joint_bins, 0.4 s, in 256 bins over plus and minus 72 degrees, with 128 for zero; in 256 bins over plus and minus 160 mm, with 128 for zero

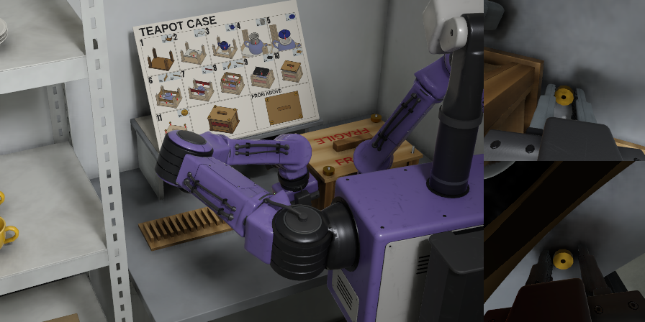R joints 136 -13 25 110 -11 -31 74, 416 -53 14, 0 0 -100, -38 -93 0, 38. L joints 99 32 64 100 -64 -69 -90, 491 78 19, 3 -16 -99, -13 98 -16, 26. Torso joints 729. Base. Camera -871 629 1133, 80 -24 -54, -28 -96 1

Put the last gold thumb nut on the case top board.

130 129 129 129 129 126 128 1 130 128 129 129 130 126 129 1 128 128 128 128
